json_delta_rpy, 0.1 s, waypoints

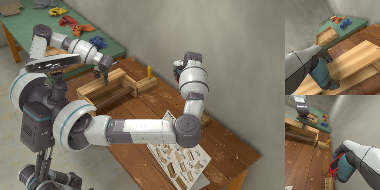R 747 -278 423, 3 2 -100, 57 82 3, 31, tips -2 31 149, 28 78 153, 8 89 155. L 636 312 188, 0 -1 -100, -15 -99 0, 78, tips 21 -10 153, 29 -108 154, 6 -108 154. Base. Camera -428 -1016 1500, 57 50 -66, 65 -76 -1

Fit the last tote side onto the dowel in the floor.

{"right": {"position": {"x": -0.3, "y": 0.9, "z": 1.1}, "rotation": {"roll": 0.1, "pitch": -0.2, "yaw": 0.2}, "grip": 0.14, "thumb": {"thumb_x": 19.4, "thumb_y": 44.6, "thumb_z": -14.6}, "index": {"index_x": 1.1, "index_y": -23.3, "index_z": -9.0}, "middle": {"middle_x": -0.3, "middle_y": -20.5, "middle_z": -7.3}}, "left": {"position": {"x": -1.4, "y": -0.4, "z": -8.0}, "rotation": {"roll": 0.5, "pitch": 0.2, "yaw": -0.5}, "grip": 0.53, "thumb": {"thumb_x": 4.7, "thumb_y": -53.5, "thumb_z": -12.1}, "index": {"index_x": -0.8, "index_y": 36.2, "index_z": -5.9}, "middle": {"middle_x": -0.2, "middle_y": 19.9, "middle_z": -3.2}}, "base": {"forward": -0.2, "left": 0.2, "turn_left": 0.0}}
